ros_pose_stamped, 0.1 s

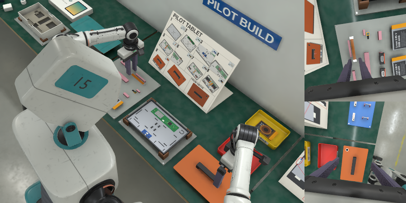R 502 -301 165, 0 0 -100, -99 -12 0, 128. L 559 412 31, 0 0 -100, -99 -12 0, 28. Base. Camera -70 -549 1313, 37 47 -80, 80 -60 3
right_pose: {position: {x: 0.5018, y: -0.3008, z: 0.1653}, orientation: {x: 0.747, y: -0.665, z: 0.000, w: 0.002}}
right_gripper: {position: 0.1280}
left_pose: {position: {x: 0.5590, y: 0.4122, z: 0.0308}, orientation: {x: -0.749, y: 0.663, z: 0.001, w: 0.001}}
left_gripper: {position: 0.0280}
base: {forward: 0.0000, left: 0.0000, turn_left: 0.000}

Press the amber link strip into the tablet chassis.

right_pose: {position: {x: 0.5018, y: -0.3008, z: 0.1653}, orientation: {x: 0.748, y: -0.664, z: 0.001, w: 0.002}}
left_pose: {position: {x: 0.5589, y: 0.4117, z: 0.0305}, orientation: {x: -0.749, y: 0.662, z: 0.001, w: 0.002}}
